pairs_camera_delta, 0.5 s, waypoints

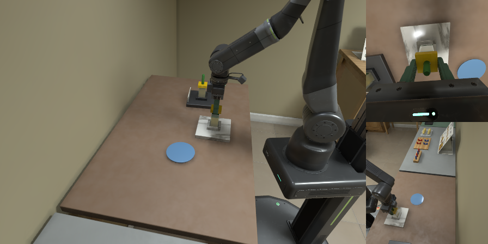R 141 -62 976, -1 80 60, -19 59 -78, 45. Camera 663, 1 -80 -60

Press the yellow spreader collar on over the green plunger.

position x=+0 y=+5 z=+4 grip=-10
